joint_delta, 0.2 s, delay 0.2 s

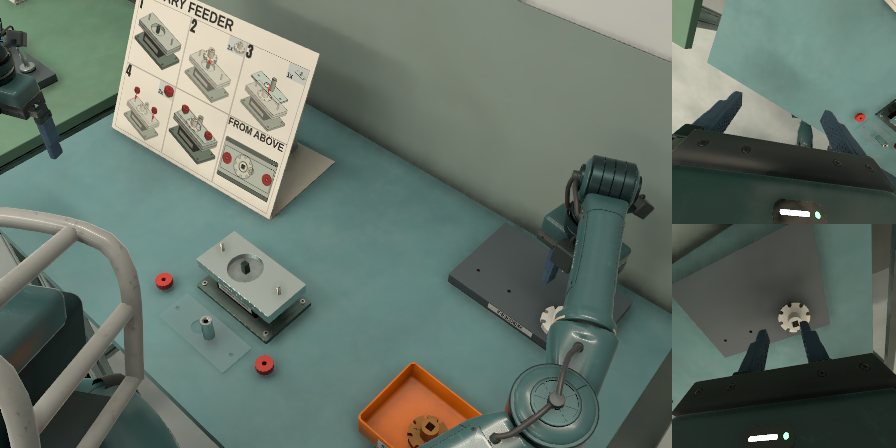R joints 106 48 -94 50 -87 103 -147, 556 -458 92, 0 0 -100, -53 -85 0, 44. L joints -31 133 36 77 126 -95 13, 473 396 179, 0 0 -100, 0 -100 0, 110. Torso joints 255. Base. Camera -117 -350 874, 63 23 -74, 35 -94 0

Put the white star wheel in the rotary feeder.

R500509501510499499484503 B500500500
